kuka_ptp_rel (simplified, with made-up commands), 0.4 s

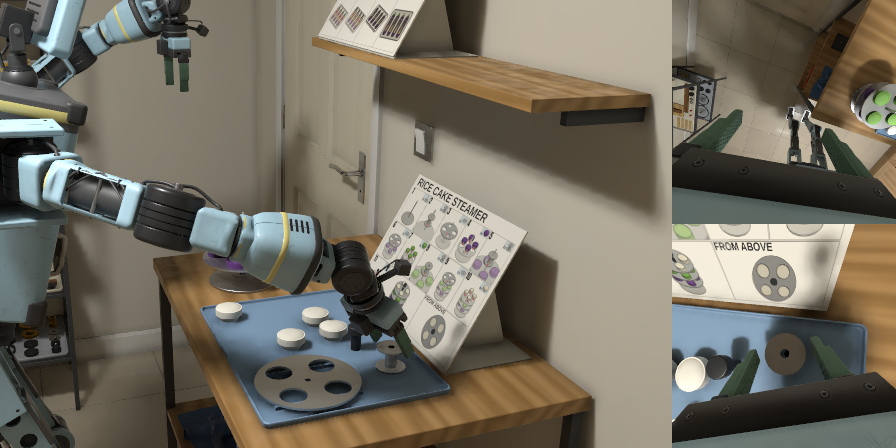R joints 103 66 -111 54 -55 43 -39, 575 -618 56, 52 13 -84, 23 -97 -1, 71. L joints 135 45 -88 81 -72 115 -139, 481 309 403, 0 0 -100, 0 -100 0, 110. Torso joints 484. Base. Camera -163 -1718 725, 46 83 -32, 88 -48 2

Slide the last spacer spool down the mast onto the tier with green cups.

R: PTP_REL {A1 0.93, A2 -0.83, A3 -3.67, A4 -0.78, A5 3.69, A6 -1.52, A7 -1.96}
L: PTP_REL {A1 0.16, A2 -0.06, A3 0.06, A4 -0.07, A5 0.02, A6 0.09, A7 0.01}
